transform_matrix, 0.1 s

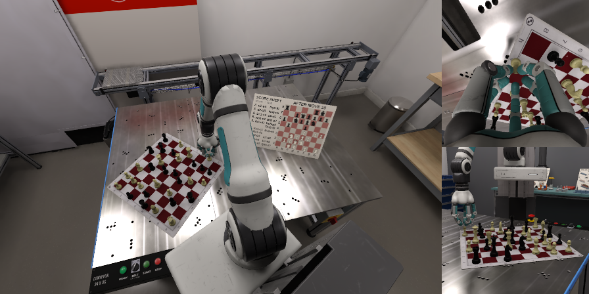R 545 -169 72, 0 0 -100, 14 99 0, 25, tips 0 -20 146, 19 -6 147, 12 17 146, -12 17 146, -19 -6 146. Base. Camera 4 142 902, 50 -36 -79, -58 -81 0
matrix: -0.990 0.142 0.000 0.545 0.142 0.990 0.004 -0.169 0.001 0.004 -1.000 0.072; gripper: 0.025; thumb: 0.000 -0.020 0.146; index: 0.019 -0.006 0.147; middle: 0.012 0.017 0.146; ring: -0.012 0.017 0.146; little: -0.019 -0.006 0.146
base: 0.000 0.000 0.000

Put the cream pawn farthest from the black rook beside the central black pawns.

matrix: -0.990 0.143 0.002 0.545 0.143 0.990 0.004 -0.170 -0.002 0.004 -1.000 0.051; gripper: 0.022; thumb: 0.000 -0.018 0.146; index: 0.015 -0.005 0.147; middle: 0.010 0.014 0.146; ring: -0.010 0.014 0.146; little: -0.017 -0.005 0.146
